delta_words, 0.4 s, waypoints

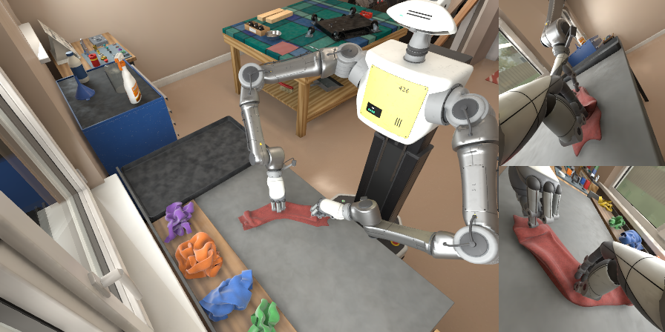R 62 1042 759, 0 100 0, 2 0 -100, 5, tips 17 40 134, 25 61 135, 7 62 135, -11 58 132. L 216 1046 711, -36 92 18, 82 40 -41, 0, tips 22 -48 87, 18 -53 135, 7 -47 80, -10 -43 71. Base. Camera 1061, -5 72 70, 100 7 0

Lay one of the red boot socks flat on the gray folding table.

R down 1 tipaway 0 open 1t500500500i500501500m500501500r500500500 L right 8 down 1 near 5t500500500i500502500r500501500 B500500500
